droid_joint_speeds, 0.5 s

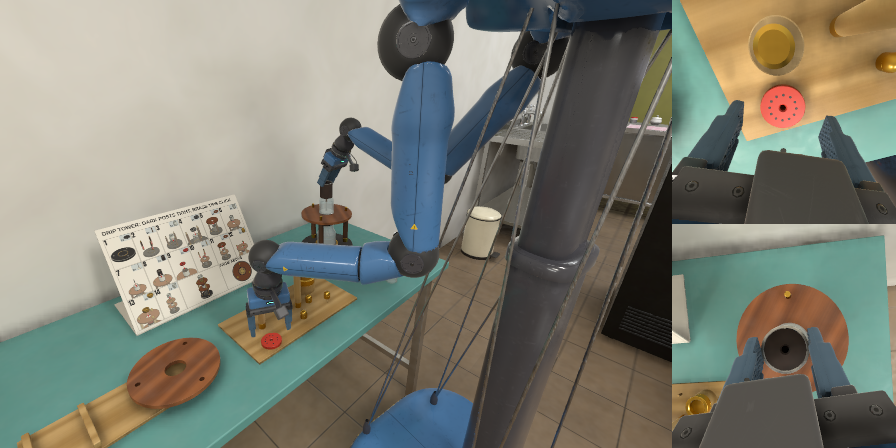R joints -15 27 85 -1 -84 2, 673 -62 286, 46 10 -88, 22 -97 0, 47. L joints 37 -11 98 7 -82 -58, 332 375 62, 13 -5 -99, -34 -94 0, 78. Torso joints 759. Base. Camera -312 683 662, 71 -57 -41, -62 -78 1

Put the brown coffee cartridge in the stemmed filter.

[0.00, -0.03, -0.05, 0.00, 0.08, 0.00, 0.60, 0.00, 0.00, 0.00, 0.00, 0.00, 0.00, 0.17, 0.000, 0.000, 0.000, 0.000]
